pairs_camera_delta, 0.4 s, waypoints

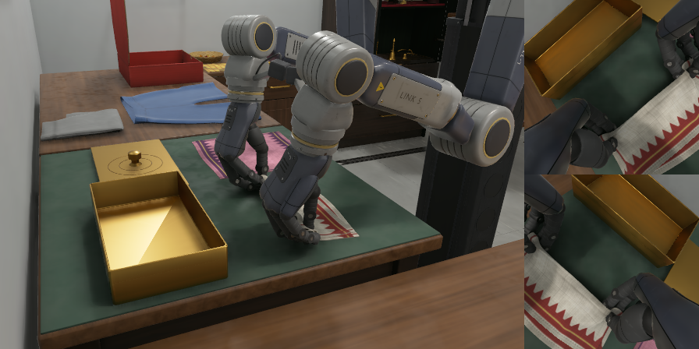R 1 8 804, 48 74 48, -73 63 -25, 0, tips 13 49 120, 27 49 124, 5 58 126, -13 48 122, -28 50 110. L 66 70 667, 42 69 59, 87 -50 -3, 0, tips 13 -49 121, 22 -56 126, 4 -57 126, -12 -48 122, -27 -50 109. Base. Camera 359, 1 -91 -41

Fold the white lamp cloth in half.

R: position x=-3 y=+2 z=+0 rotation rx=+0.3 ry=+0.5 rz=-1.0 thumb thumb_x=+6 thumb_y=+21 thumb_z=-12 index index_x=-7 index_y=-12 index_z=-7 middle middle_x=+0 middle_y=-12 middle_z=-6 ring ring_x=+0 ring_y=+0 ring_z=+0 little little_x=+0 little_y=+0 little_z=+0 | L: position x=-4 y=+3 z=+0 rotation rx=+0.3 ry=+0.5 rz=-1.0 thumb thumb_x=+6 thumb_y=-23 thumb_z=-13 index index_x=-2 index_y=+22 index_z=-10 middle middle_x=+1 middle_y=+12 middle_z=-6 ring ring_x=+0 ring_y=-1 ring_z=+0 little little_x=+0 little_y=+0 little_z=+0 | base forward=+0 left=+0 turn_left=+0.0
